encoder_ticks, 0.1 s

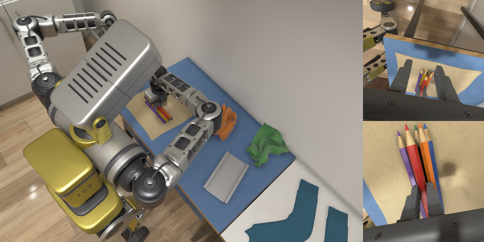R joints 89 -3 -104 81 -88 76 2, 396 88 838, 0 0 -100, 99 -14 0, 13. L joints 91 76 -92 105 -71 82 110, 393 312 923, -5 -34 -94, 99 -14 0, 39. Torso joints 370. Base. Camera -84 -361 1789, 45 28 -85, 67 -73 11
3066,2014,862,2971,1042,2912,2072,13,3085,2912,1000,3245,1237,2978,3294,39,370,0,0,2048

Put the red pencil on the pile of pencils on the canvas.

3066,2014,862,2971,1042,2912,2072,28,3085,2912,1000,3245,1237,2978,3294,39,370,0,0,2048
